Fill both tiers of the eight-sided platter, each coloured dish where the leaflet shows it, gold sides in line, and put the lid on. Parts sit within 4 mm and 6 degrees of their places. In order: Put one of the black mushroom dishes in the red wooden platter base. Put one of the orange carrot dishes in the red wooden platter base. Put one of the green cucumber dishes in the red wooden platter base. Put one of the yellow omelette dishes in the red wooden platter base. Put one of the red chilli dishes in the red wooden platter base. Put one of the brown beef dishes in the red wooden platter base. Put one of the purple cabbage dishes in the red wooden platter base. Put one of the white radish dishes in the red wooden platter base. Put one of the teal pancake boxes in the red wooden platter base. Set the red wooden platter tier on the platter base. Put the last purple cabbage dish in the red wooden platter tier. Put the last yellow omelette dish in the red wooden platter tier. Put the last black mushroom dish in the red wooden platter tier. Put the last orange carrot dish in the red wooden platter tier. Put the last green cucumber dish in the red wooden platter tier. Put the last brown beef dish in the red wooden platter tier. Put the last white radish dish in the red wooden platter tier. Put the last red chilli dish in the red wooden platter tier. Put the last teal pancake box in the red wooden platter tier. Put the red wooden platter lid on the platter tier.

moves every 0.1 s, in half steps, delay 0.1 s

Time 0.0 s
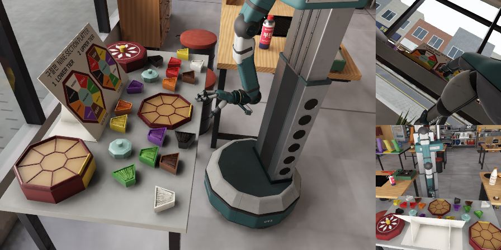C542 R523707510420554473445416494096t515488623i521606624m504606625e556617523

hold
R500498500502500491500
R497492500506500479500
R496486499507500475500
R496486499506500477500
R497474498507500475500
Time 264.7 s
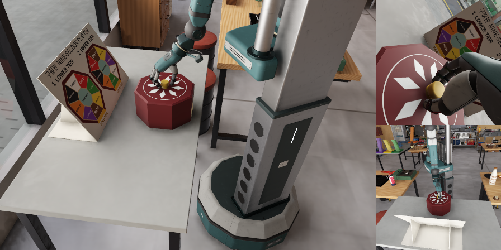C542 R480665493499600509405501470036t515521625i523572625m507572625e531527504

R506460505t500486500i501513499m500514500
R515444504t500487500i500505500
R523438506i500499500
R528440507i500496500
R528450507
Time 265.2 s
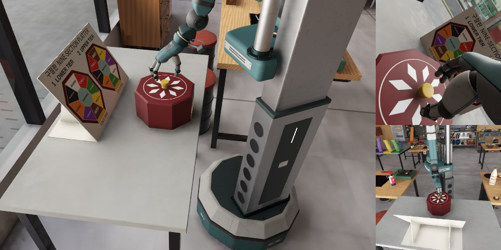C542 R483654494499600510405502470063t515509625i524588625m507585625e542519506

R523464506
R513480503
hold
hold
hold
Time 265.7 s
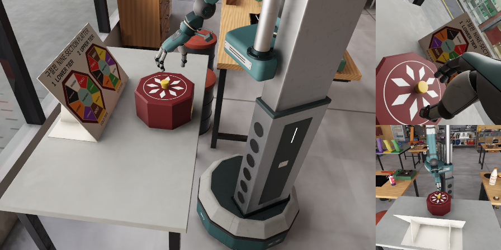C542 R488646495499600510405502470063t515508625i524586625m507586625e552513508

hold
hold
hold
hold
hold
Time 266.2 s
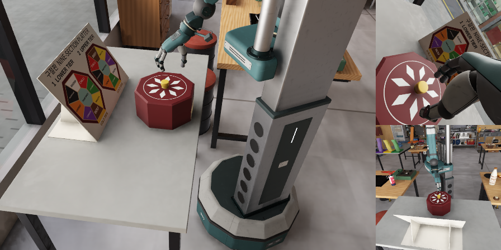C542 R488646495499599510405502470063t515508625i524586625m507586625e552513508

hold
hold
hold
hold
hold
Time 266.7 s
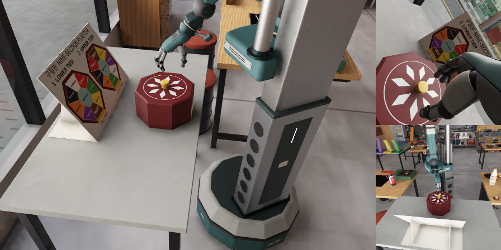C542 R488646495499599510405502470063t515508625i524586625m507586625e552513508

done
